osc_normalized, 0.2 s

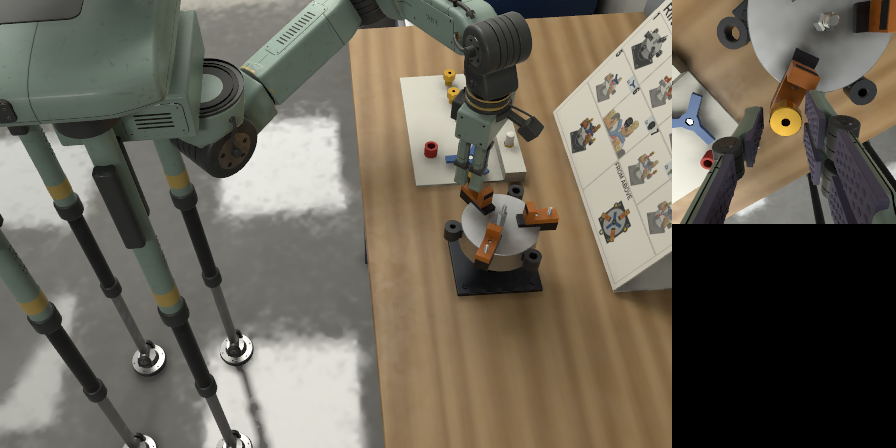R 643 -105 160, 0 0 -100, -61 -79 0, 31. Base. Camera 409 -854 1009, 1 61 -79, 100 -6 -4

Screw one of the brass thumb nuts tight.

[0.000, 0.000, 0.000, 0.000, 0.001, 0.331, 0.36, 0.000, 0.000, 0.000]
